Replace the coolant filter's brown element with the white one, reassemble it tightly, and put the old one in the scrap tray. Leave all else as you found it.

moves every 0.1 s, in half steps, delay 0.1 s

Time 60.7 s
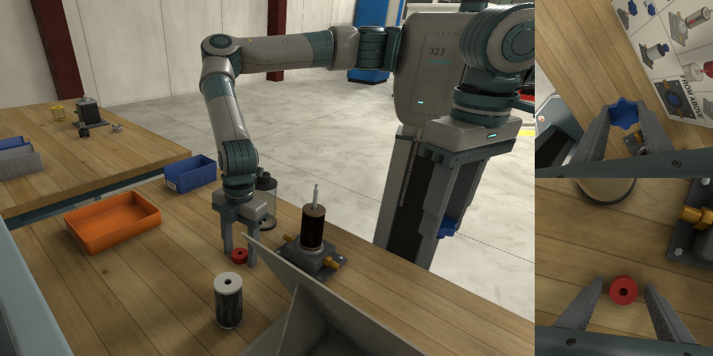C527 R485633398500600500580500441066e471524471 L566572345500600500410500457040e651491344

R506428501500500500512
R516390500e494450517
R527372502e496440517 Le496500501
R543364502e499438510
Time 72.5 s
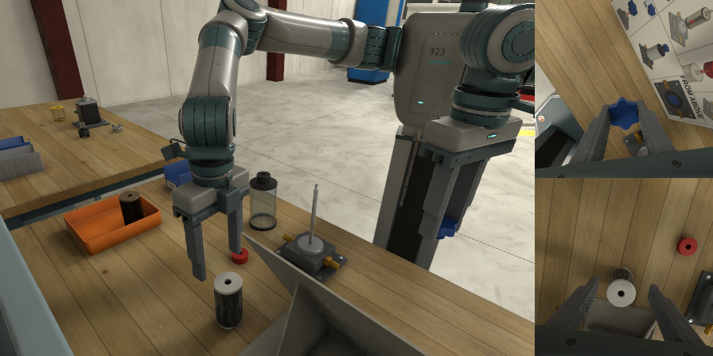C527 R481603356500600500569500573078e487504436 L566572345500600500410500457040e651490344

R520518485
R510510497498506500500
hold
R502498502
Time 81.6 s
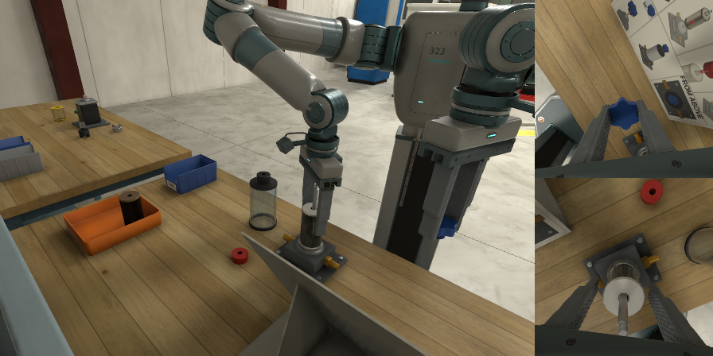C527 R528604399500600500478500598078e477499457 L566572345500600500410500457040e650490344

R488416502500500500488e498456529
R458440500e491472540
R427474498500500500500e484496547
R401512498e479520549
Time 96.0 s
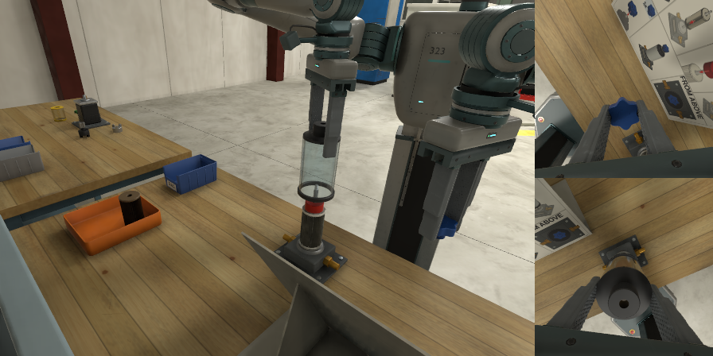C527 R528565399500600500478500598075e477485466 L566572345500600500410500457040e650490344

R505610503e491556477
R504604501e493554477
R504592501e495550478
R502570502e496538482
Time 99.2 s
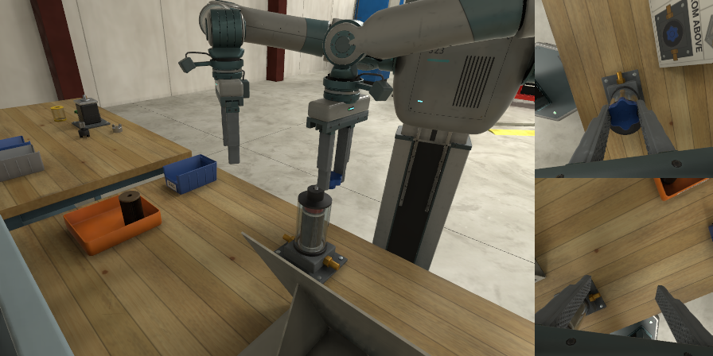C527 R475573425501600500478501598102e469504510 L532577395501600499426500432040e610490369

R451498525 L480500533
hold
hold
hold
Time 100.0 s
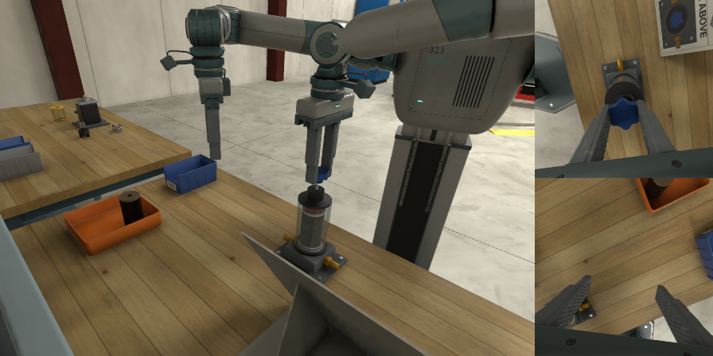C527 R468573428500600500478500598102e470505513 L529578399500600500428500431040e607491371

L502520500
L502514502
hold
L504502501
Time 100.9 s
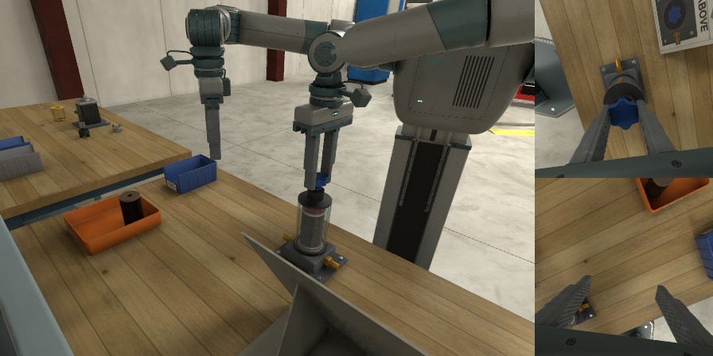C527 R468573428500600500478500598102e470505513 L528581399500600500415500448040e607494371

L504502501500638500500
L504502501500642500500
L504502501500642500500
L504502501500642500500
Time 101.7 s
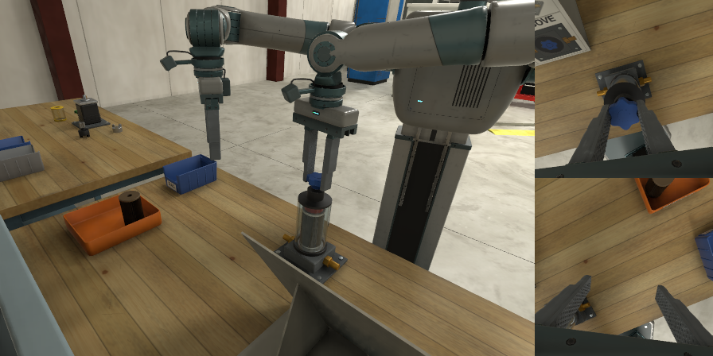C527 R468573428500600500478500598102e470505513 L528581399500600500455500589040e607502368

L508502501500642500500
L508502501500644500500
L508502499500644498500
L508502499500642498500
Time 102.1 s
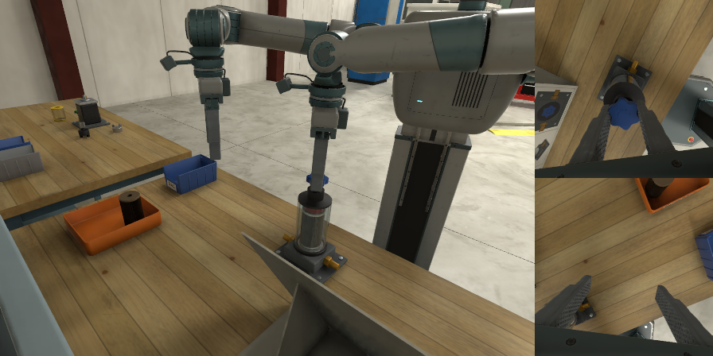C527 R468573428500600500478500598102e470505513 L528581399499600500537500593040e607505367

L508502499500642500500
L508502499500642500500
L508502497500642500500
L508502497500642500500
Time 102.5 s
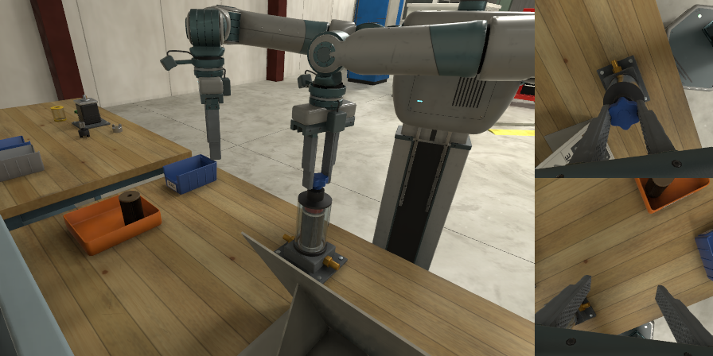C527 R468573428500600500478500598102e470505513 L528581400500600501594500535040e607508367

L506502497498642500500
L506502497498642500500
L506502497498642500500
L506504497498642500500
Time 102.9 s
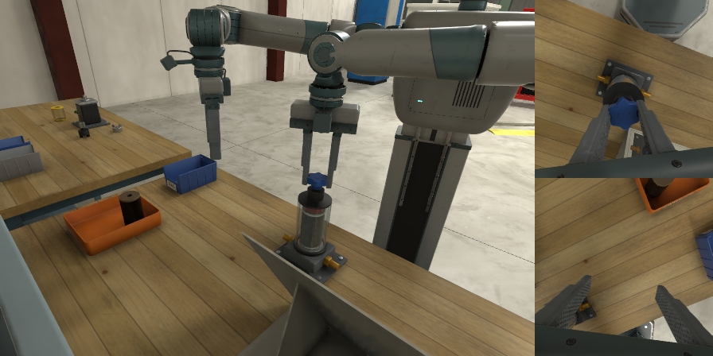C527 R468573428500600500478500598102e470505513 L528581400500600501589500454040e607510367

L504504497500642500500
L504504497500642500500
L504504497500638500500
L504502497500620500500
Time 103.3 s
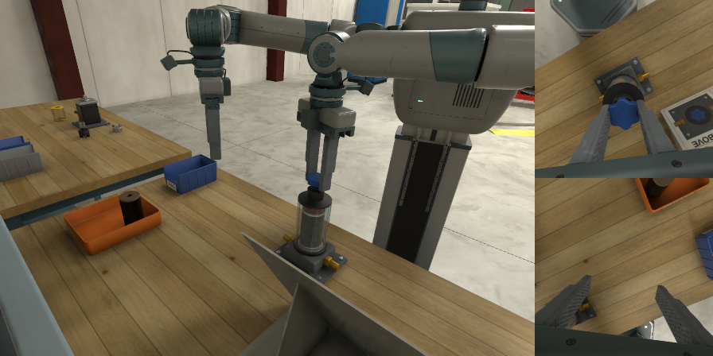C527 R468573428500600500478500598102e470505513 L529581399500600500526500403040e607511367

L504502497500596500500
L502502500500564502500
L502502500500538500517
L502502500500518500500
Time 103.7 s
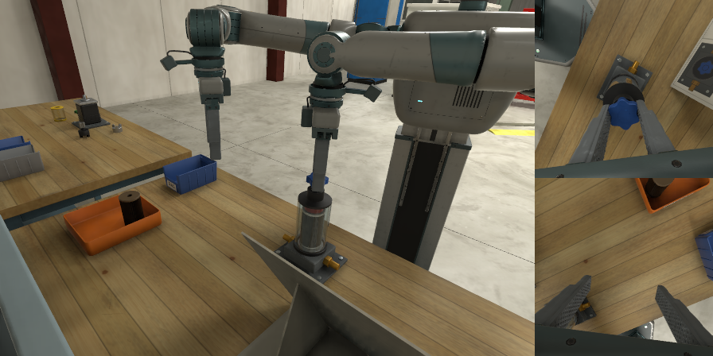C527 R468573428500600500478500598102e470505513 L529581399500600500482500402056e607512367

hold
hold
hold
L504498501
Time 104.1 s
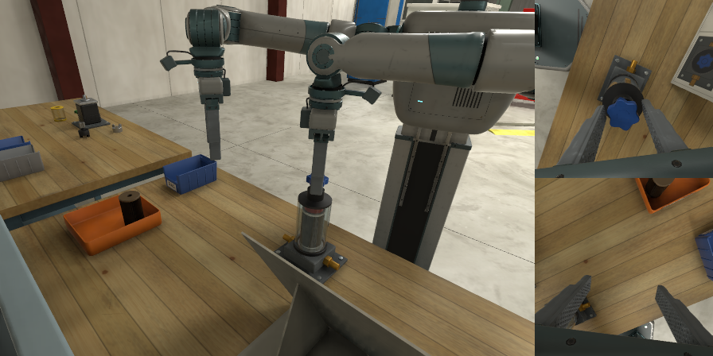C527 R468573428500600500478500598102e470505513 L529582399501600500478500402057e607512367

hold
hold
L502498502500454500500
L502496502500408500500
L502496502500374500500
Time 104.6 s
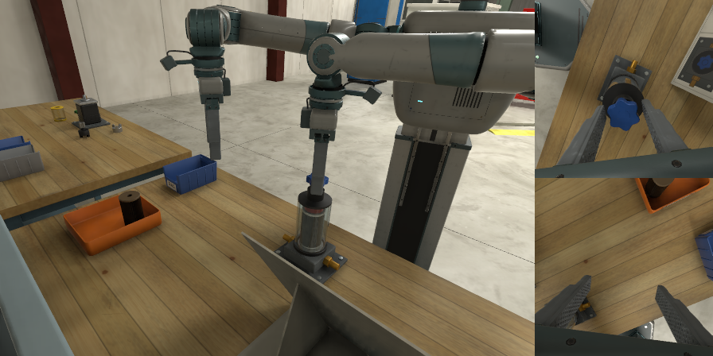C527 R468573428500600500478500598102e470505513 L529582399501600500492500400057e607512367

L504496501498364500500
L504498501498360500500
L504498501500358500500
L502498502500358502500
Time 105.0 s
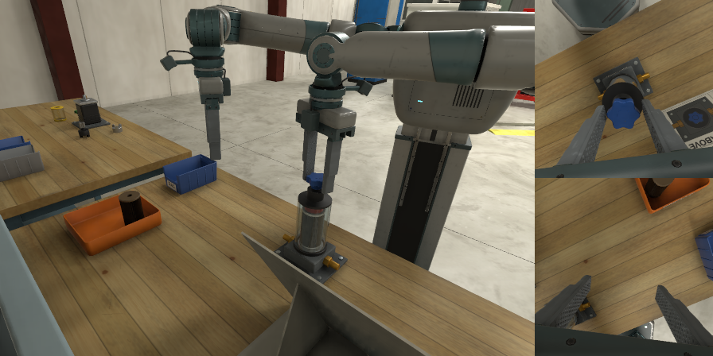C527 R468573428500600500478500598102e470505513 L529581399501600500566499425057e607510367

L502498500500360502500
L502498502500360500500
L502496502500360500500
L502496502500358500500
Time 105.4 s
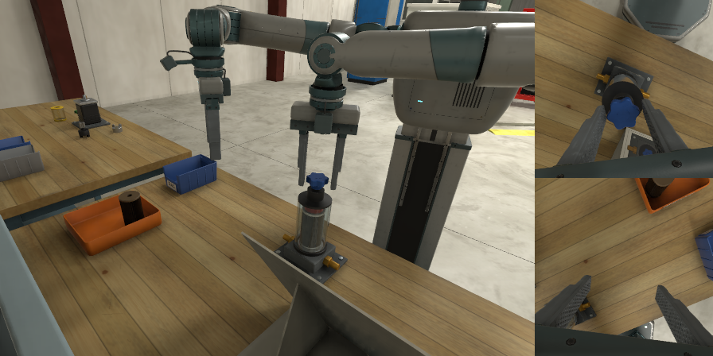C527 R468573428500600500478500598102e470505513 L529582399500600500600500499057e607509367

L502496502500360500500
L504498501500360500500
L504498501500360500500
L502498502500358502500
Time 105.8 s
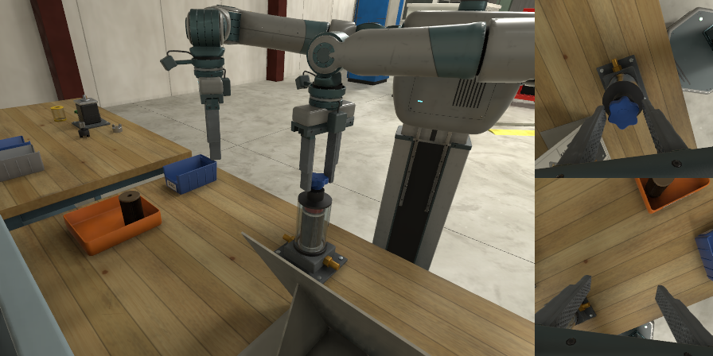C527 R468573428500600500478500598102e470505513 L528581399500600500568500573057e607507367

L502498502500358502500e495482507
L502498502500360500500
L504496501500360500500
L502496502500360500500
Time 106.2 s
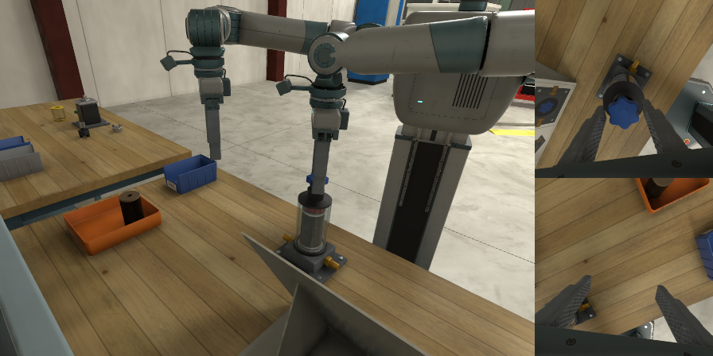C527 R468573428500600500478500598102e470506513 L528581399500600500491500600057e607504368

L504496499498360500500
L502498502500360500500
L502498502500360500500
L502498502500358500500
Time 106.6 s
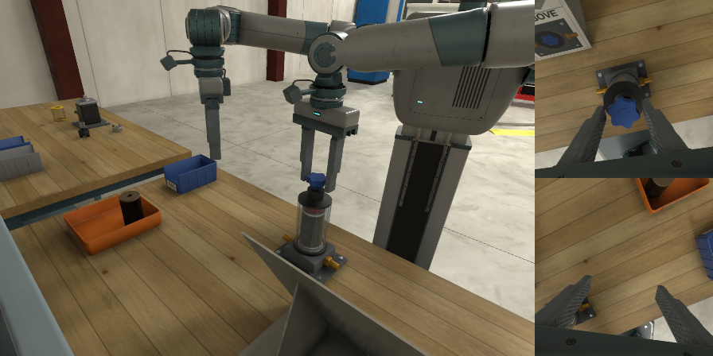C527 R468573428500600500478500598102e470506513 L528581399500600500420500560057e607500368

L502498502500362500500
L504496501500376500500
L504496501500396500500
L504496501500434500500
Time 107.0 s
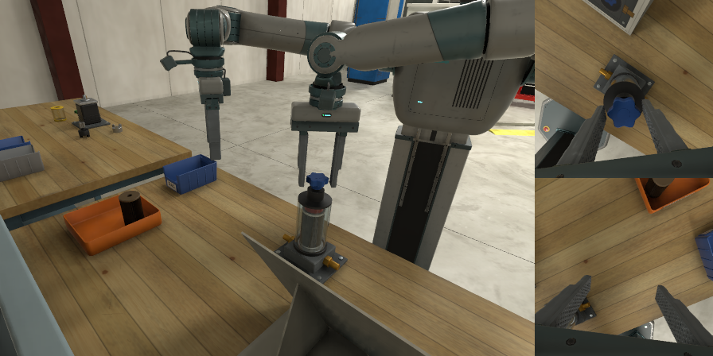C527 R468573428500600500478500598102e470506513 L528581399500600500401500486057e607497370

L502498500500466500500
hold
L502498500500498500460
L504498501500500500460
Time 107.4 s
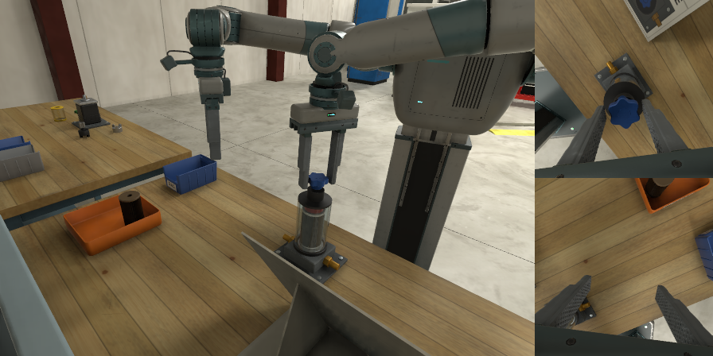C527 R468573428500600500478500598102e470506513 L528581399500600500407500464057e607496370

L504498501500500500460
hold
L502498502500500500460
L504498501500502500490
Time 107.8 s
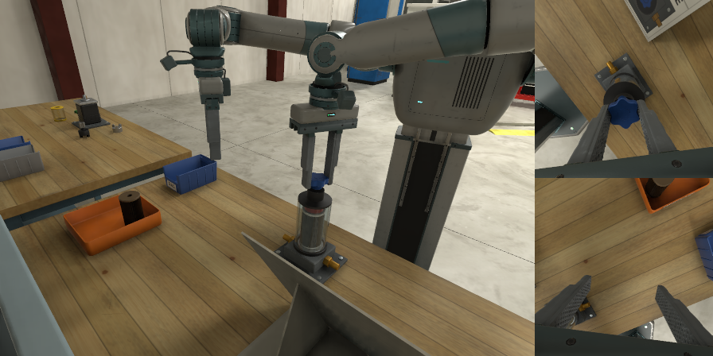C527 R468573428500600500478500598102e470506513 L528581399500600500407500464040e607496370

L504498501500508500490
L504498501500544500490
L504498501500586500500
L504498501500616500500
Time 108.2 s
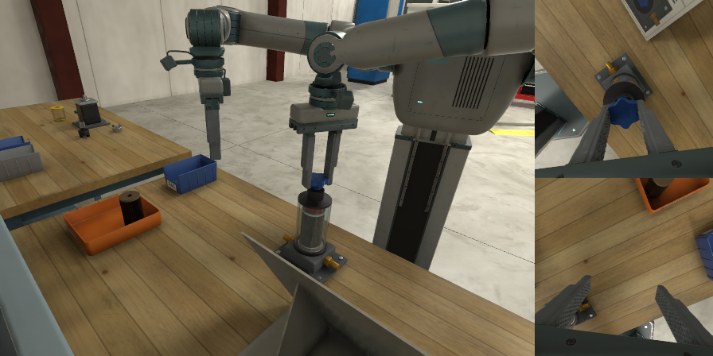C527 R468573428500600500478500598102e470506513 L528581399500600500402500478040e607497370

L504498501500628500500
L504498501500632500500
L504498501500632500500
L504498501500632500500
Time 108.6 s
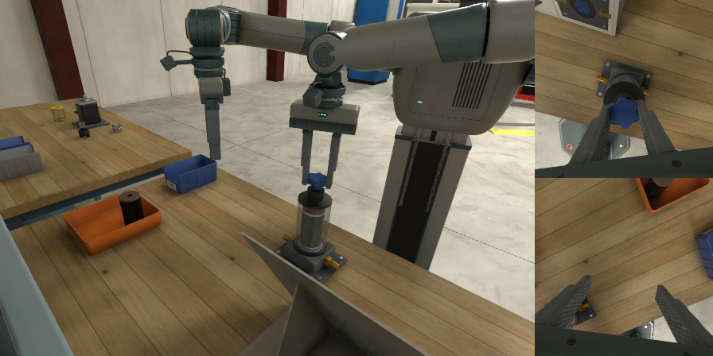C527 R468573428500600500478500598102e470506513 L528581399500600500414500551040e607501368

L502498502500634500500
L502498502500634500500
L502498502500634500500
L502498502500632500500
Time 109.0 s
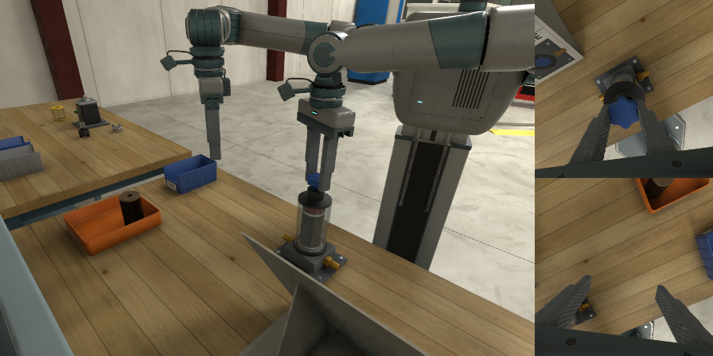C527 R468573428500600500478500598102e470506513 L528581399500600500475500597040e607504368

L502498502500632500500
L502498502500632500500
L502498502500634500500
L503498504500634500500
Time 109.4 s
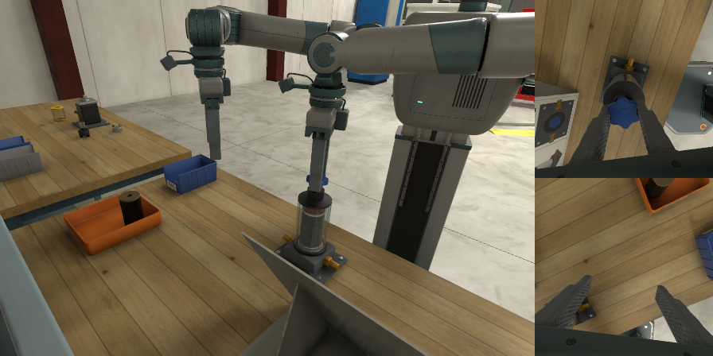C527 R468573428500600500478500598102e470506513 L528581399500600500551500586040e607507367

L505498503500634500500
L505498503500632500500
L505498503500632500500
L505498503500632500500
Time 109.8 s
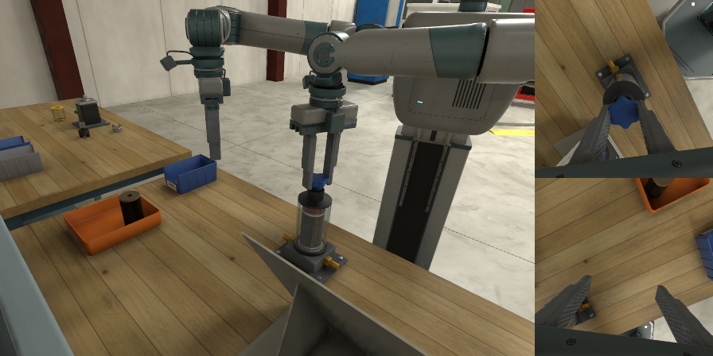C527 R468573428500600500478500598102e470506513 L528581399500600500597500524040e607509367

L505498503500634500500
L505498503500634500500
L505498503500634500500
L505498503500632500500
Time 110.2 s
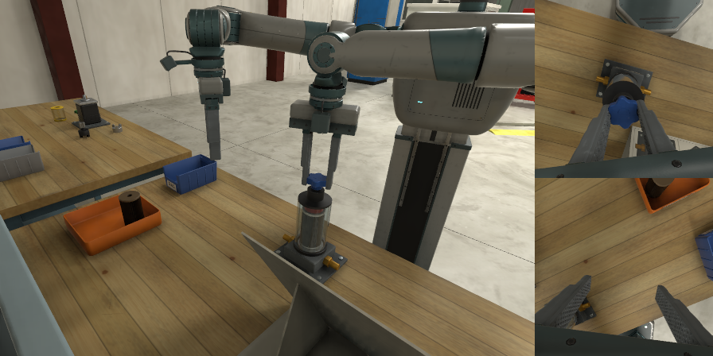C527 R468573428500600500478500598102e470506513 L528581399500600500585500448040e607510367

L505498503500632500500
L506498503500634500500
L506498503500630500500
L506498503500608500500
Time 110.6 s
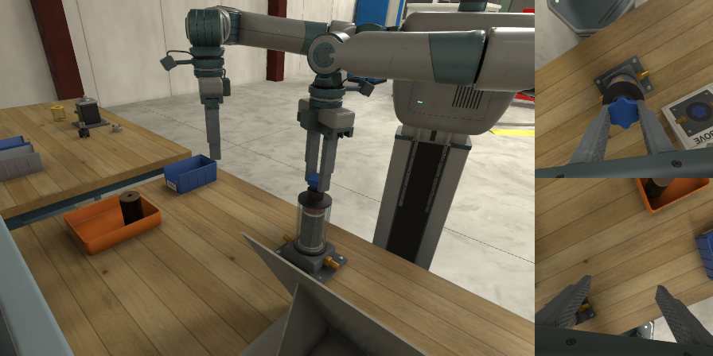C527 R468573428500600500478500598102e470506513 L528581399500600500523500403040e607512366

L506498503500582500500
L506498501500552500500
L506498501500530500516
L506498501500514500500
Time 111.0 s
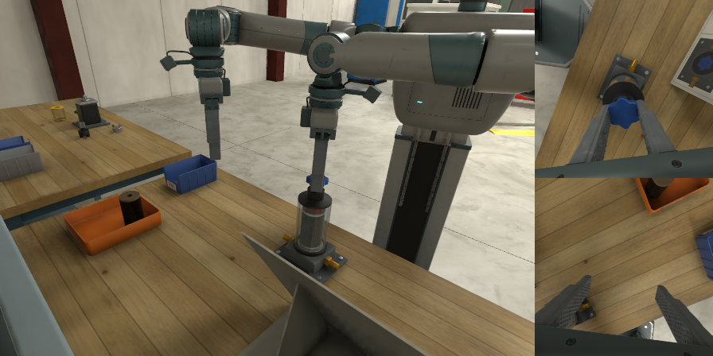C527 R468573428500600500478500598102e470506513 L528581399500600500477500403040e607512366

hold
hold
hold
hold
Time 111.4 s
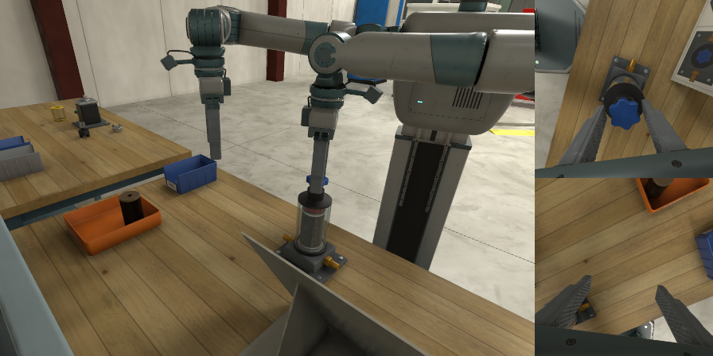C527 R468573428500600500478500598102e470506513 L529581399500600500473500404056e608512366

L502498502
hold
hold
L502498502500454500500
L502498502500408500500
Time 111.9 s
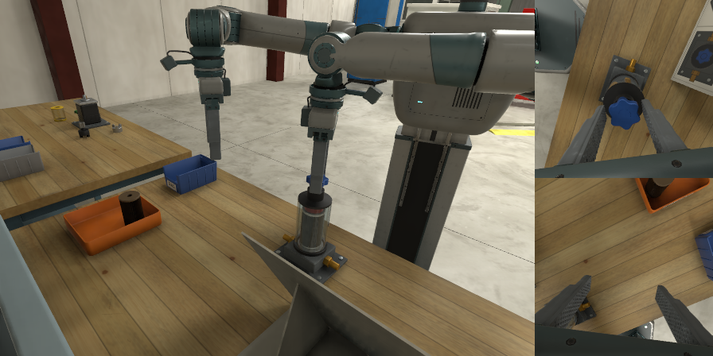C527 R468573428500600500478500598102e470506513 L529581399500600500479500402056e607512366

L502498502500374500500
L502498502500362500500
L504498501500360500500
L504498501500358500500
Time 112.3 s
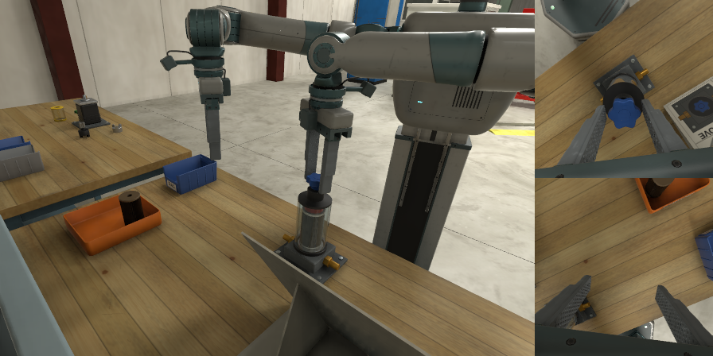C527 R468573428500600500478500598102e470506513 L528581399500600500553500415056e607511367

L504498501500360500500
L502498500500360500500
L502498500500360500500
L502498502500358500500
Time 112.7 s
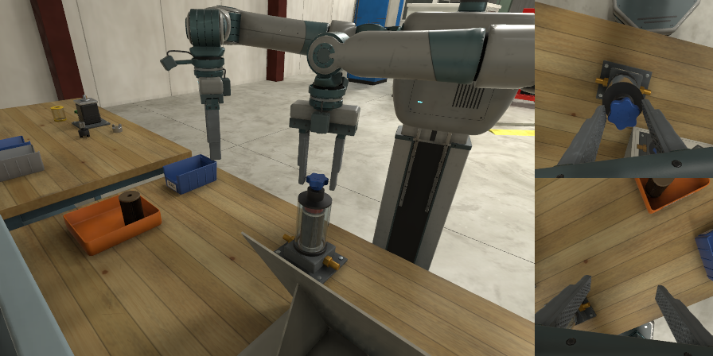C527 R468573428500600500478500598102e470506513 L528581399500600500599500483056e607510367

L502498502500358500500
L502496502500360502500
L502496502500360502500e497484505
L504498501500360500500
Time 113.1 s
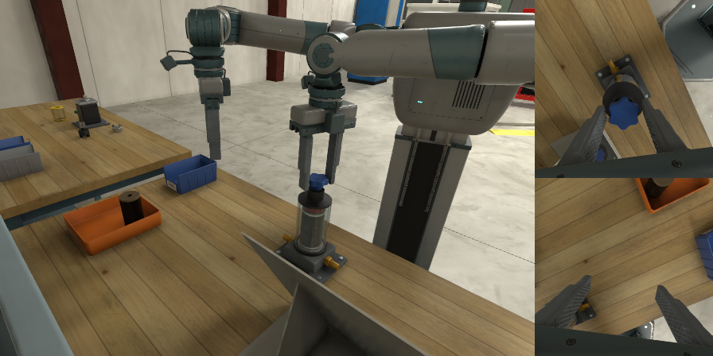C527 R468573428500600500478500598102e470506513 L528581400500600500579500562056e607508367

L504498501500360500500
L502498502500360500500
L502498500500358500500
L502498502500358500500
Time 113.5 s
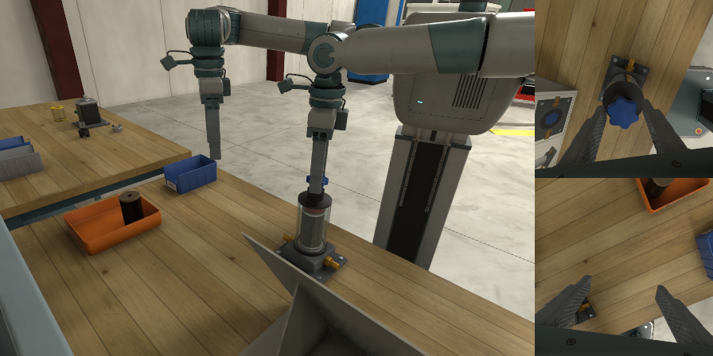C527 R468573428500600500478500598102e470506513 L528581399500600500507500600056e607505368

L502498502500360500500
L504498501498360500500
L504498499498360500500
L504498501500360500500
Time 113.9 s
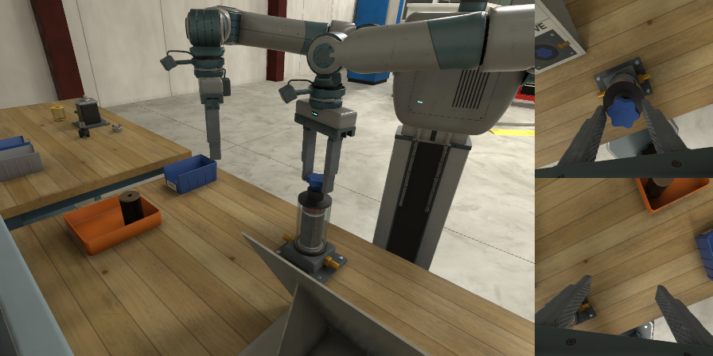C527 R468573428500600500478500598102e470506513 L528581399500600500430500572056e607502368

L502496502500360500500
L502496500500362500500
L502496502500378500500
L504498499500402500500
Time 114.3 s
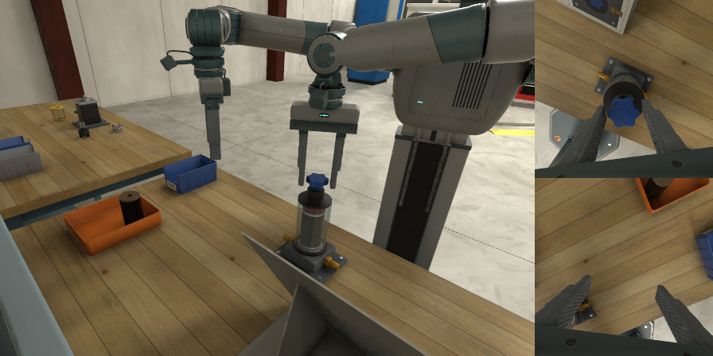C527 R468573428500600500478500598102e470506513 L528581399500600500400500500056e607499369

L504498499500440500500
hold
hold
L502498502498498500460
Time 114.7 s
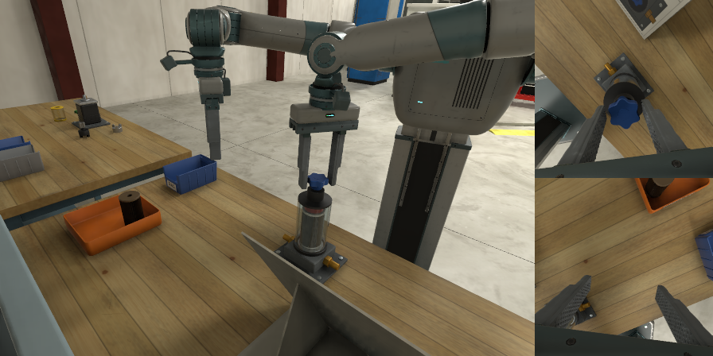C527 R468573428500600500478500598102e470506513 L528581399500600500404500473056e607497369

L502498502498500500460
L504498501500500500460
L504498501500500500490
L504498501500508500490
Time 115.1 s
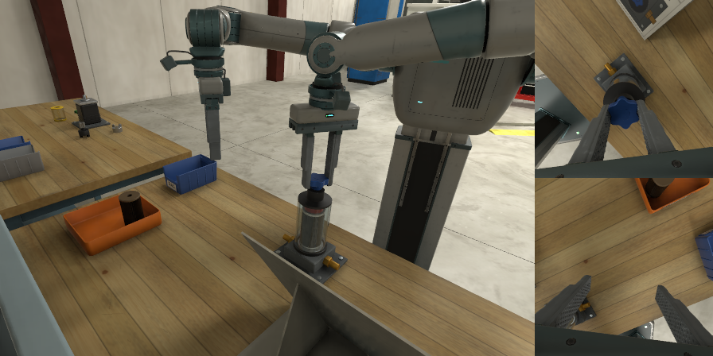C527 R468573428500600500478500598102e470506513 L528581399500600500404500473041e607497370

L504498501500546500490
L504498501500590500500
L504498501500624500500
L504498501500636500500
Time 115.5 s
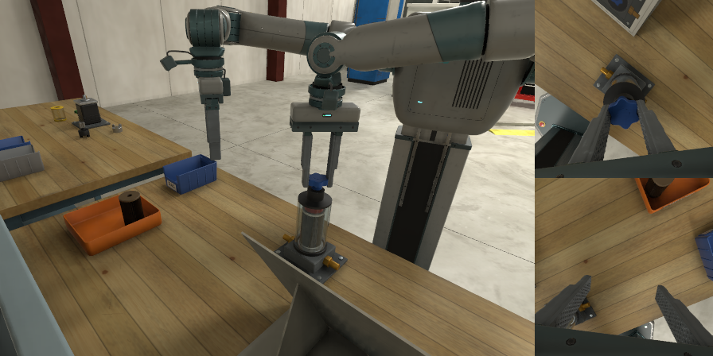C527 R468573428500600500478500598102e470506513 L528581399500600500401500515041e607499369

L504498501500640500500
L504498501500640500500
L504498501500642500500
L504498501500640500500
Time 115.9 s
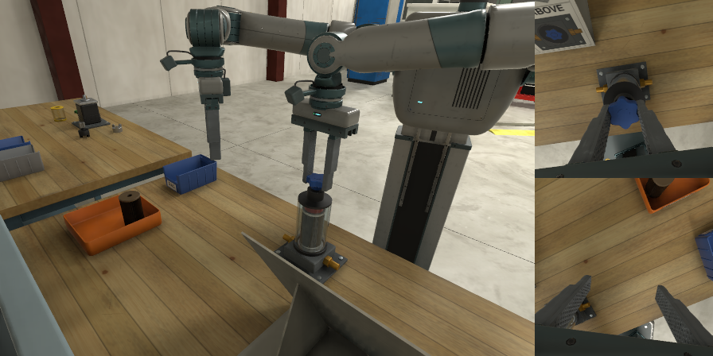C527 R468573428500600500478500598102e470506513 L528581399500600500445500583041e607503368

L504498501500640500500
L504498501500640500500
L504498501500642500500
L504498501500642500500
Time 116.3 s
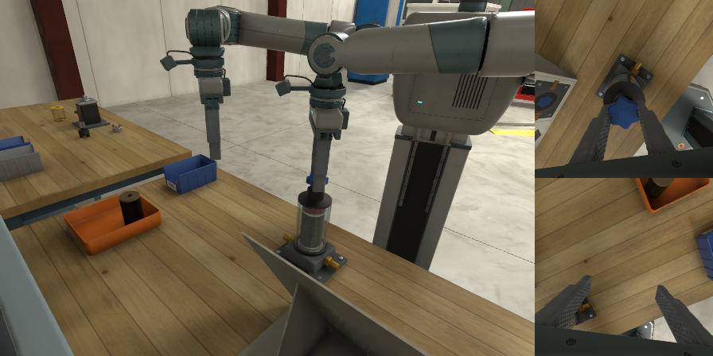C527 R468573428500600500478500598102e470506513 L528581399500600500525500597041e607506367

L504498501500642500500
L504498501500640500500
L505498503500640500500
L505498503500640500500
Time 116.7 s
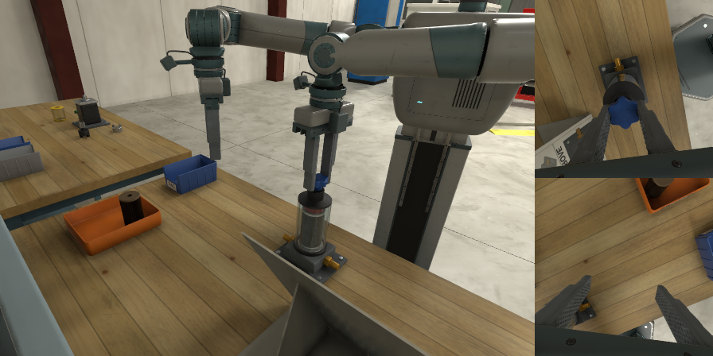C527 R468573428500600500478500598102e470506513 L528581399500600500588500547041e608508367

L505498503500642500500
L505498503500642500500
L505498503500642500500
L505498503500640500500
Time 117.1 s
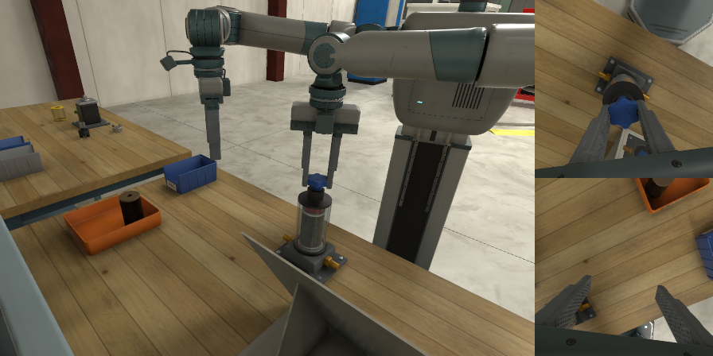C527 R468573428500600500478500598102e470506513 L528581399500600500594500465041e607510366

L505498503500640500500
L505498503500640500500
L505498503500642500500
L505498503500638500500
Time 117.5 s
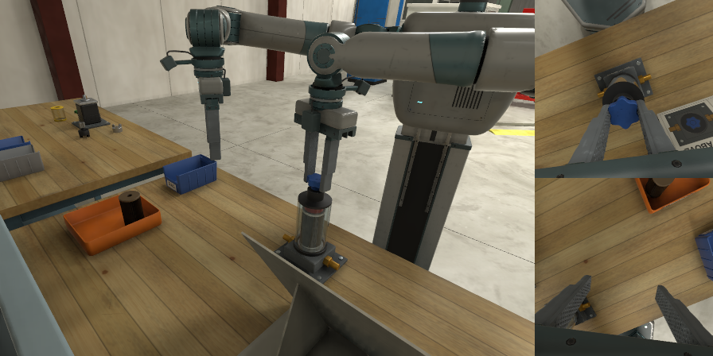C527 R468573428500600500478500598102e470506513 L528582399500600500537500407041e607512366

L505498503500618500500
L505498503500590500500
L504498501500558500500
L504498501500534500516
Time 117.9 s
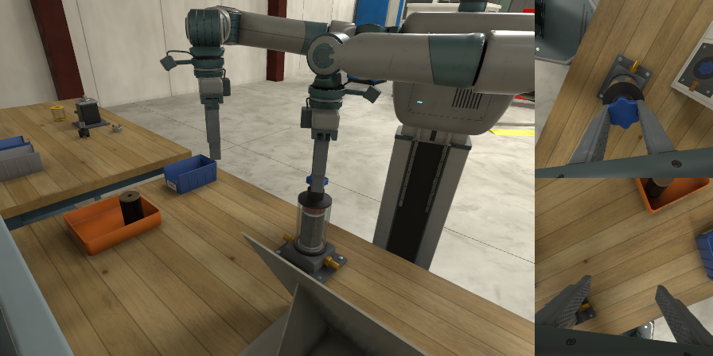C527 R468573428500600500478500598102e470506513 L528582399500600500479500402041e607513366

hold
hold
hold
hold
L502498502
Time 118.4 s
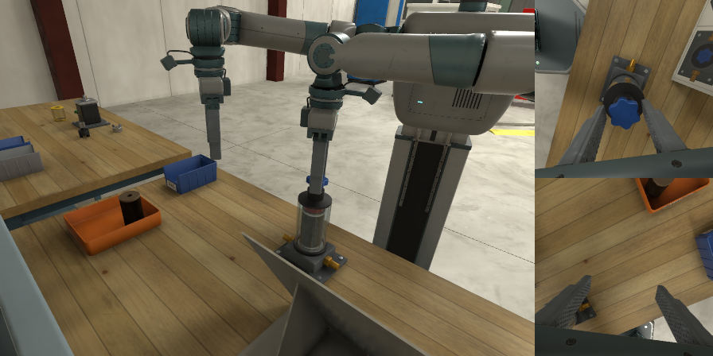C527 R468573428500600500478500598102e470506513 L528582399500600500473500404057e607513367

hold
hold
L502498502500454500500
L502498502500408500500
L502498502498374500500
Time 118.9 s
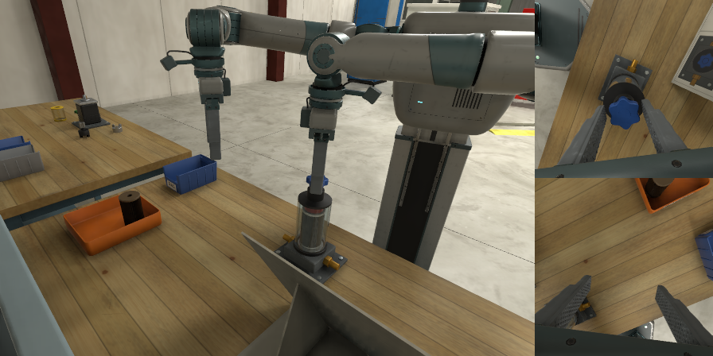C527 R468573428500600500478500598102e470506513 L528582399500600500495500400057e607512367

L504498501498364500500
L504498501500360500500
L504498501500358500500
L504498499500358500500
